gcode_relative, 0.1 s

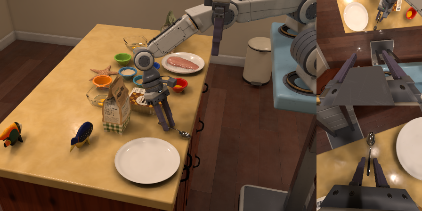R 678 188 15, -41 20 -89, 44 90 0, 24. L 542 279 384, 0 0 -100, 0 -100 0, 80. Camera 501 1116 776, 18 -79 -58, -97 -23 1

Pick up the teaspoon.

T1 G91 G1 X0.0 Y0.0 Z0.0 A0.0 B0.0 C0.0 S1.1
